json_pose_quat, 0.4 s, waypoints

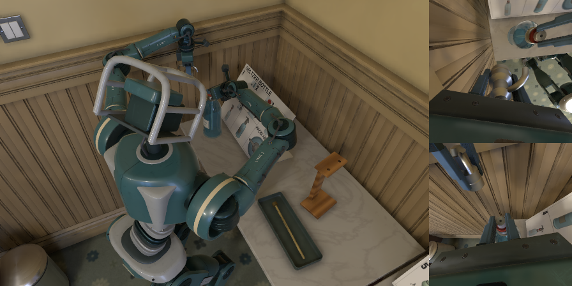R 524 229 1042, 20 82 -53, 97 -24 0, 20. L 503 345 1084, 0 0 -100, -69 -73 1, 44. Base. Camera -302 -517 1863, 52 46 -72, 66 -75 -1
{"right": {"position": [0.524, 0.229, 1.042], "rotation": [0.299, -0.687, -0.541, -0.382], "gripper": 0.020}, "left": {"position": [0.503, 0.345, 1.084], "rotation": [0.003, 0.929, -0.370, -0.001], "gripper": 0.044}, "base": [0.000, 0.000, 0.000]}

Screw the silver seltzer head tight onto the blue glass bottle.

{"right": {"position": [0.524, 0.229, 1.041], "gripper": 0.063}, "left": {"position": [0.503, 0.345, 1.085], "rotation": [0.003, 0.912, -0.410, -0.001], "gripper": 0.034}}
